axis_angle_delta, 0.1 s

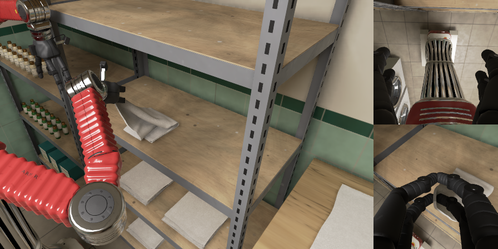R 488 -182 1133, 68 49 -55, 58 -81 -1, 0, tips 18 -2 147, 18 7 148, -18 7 147, -18 -8 148. L 396 47 1155, 0 0 -100, 0 -100 0, 126, tips 18 74 147, 18 -74 147, -18 -74 147, -18 74 147. Camera 36 -890 1580, 62 53 -58, 65 -76 0

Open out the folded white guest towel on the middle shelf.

right position: -2.3 -0.3 3.4; rotation: 0.24 -0.27 0.93 7.5; thumb: 0.0 3.1 -2.3; index: 0.0 -4.4 -3.6; middle: 0.0 -4.4 -3.4; ring: 0.0 4.6 -3.6
left position: 0.0 0.0 0.0; rotation: 0.17 -0.98 -0.04 0.1
